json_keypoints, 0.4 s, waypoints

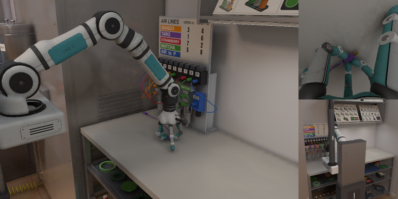R 665 -48 3, -1 0 -100, -66 75 1, 14, tips 0 -15 133, 111 -36 131, 9 12 133, -9 12 133, -113 -36 129. Base. Camera -90 -938 594, 55 77 -32, 81 -59 0
{"arm": {"points": [666.1, -48.1, 122.6, 676.5, -60.5, 2.5, 653.8, -34.8, 2.8], "thumb": [0.0, -15.3, 132.5], "index": [111.4, -36.1, 130.6], "middle": [8.5, 12.1, 133.0], "ring": [-8.9, 12.5, 133.2], "little": [-112.9, -36.4, 128.9]}, "base": [0.0, 0.0, 0.000]}

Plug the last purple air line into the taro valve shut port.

{"arm": {"points": [664.1, -48.0, 127.2, 670.0, -55.0, 7.1, 656.5, -40.2, 7.3], "thumb": [0.0, -10.3, 130.0], "index": [110.0, -36.0, 132.0], "middle": [6.3, 8.9, 130.2], "ring": [-5.7, 7.9, 130.1], "little": [-108.7, -35.4, 133.1]}, "base": [0.0, -0.3, 0.000]}
